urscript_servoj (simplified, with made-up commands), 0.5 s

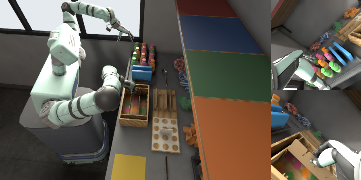R joints 136 42 -100 125 -140 97 -85, 475 -9 916, 12 1 -99, 98 -15 12, 0, tips 13 34 104, 18 43 105, 3 44 104. L joints 52 134 -17 123 132 -66 53, 446 341 1052, 0 0 -100, -100 0 0, 81, tips 13 10 103, 18 -89 104, 3 -90 105. Torso joints 127. Base. Camera 455 -589 1645, 5 63 -77, 100 -6 1
right: servoj([2.3718, 0.7368, -1.7430, 2.1819, -2.4515, 1.6940, -1.4828])
right: rq_move(255)
right: set_thumb([0.013, 0.034, 0.104])
right: set_index([0.018, 0.043, 0.105])
right: set_middle([0.003, 0.044, 0.104])
left: servoj([0.9085, 2.3344, -0.2920, 2.1541, 2.3110, -1.1441, 0.9175])
left: rq_move(0)
left: set_thumb([0.013, 0.010, 0.103])
left: set_index([0.018, -0.089, 0.104])
left: set_middle([0.003, -0.090, 0.105])
set_torso([0.127])
set_base([0.000, 0.000, 0.0000])

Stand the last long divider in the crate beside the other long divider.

right: servoj([2.3383, 0.7126, -1.7700, 2.1883, -2.4998, 1.6875, -1.4368])
right: set_thumb([0.017, 0.060, 0.089])
right: set_index([0.016, 0.023, 0.095])
right: set_middle([0.004, 0.036, 0.099])
